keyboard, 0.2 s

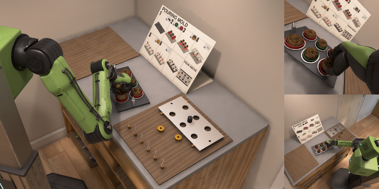R -83 1056 1117, 0 100 0, 86 0 51, 40, tips 15 18 124, 24 73 125, 6 73 125, -10 43 56. Base. Camera 1120, 1 69 72, 100 -1 0

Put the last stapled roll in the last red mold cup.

> d1 f10 q2 x15
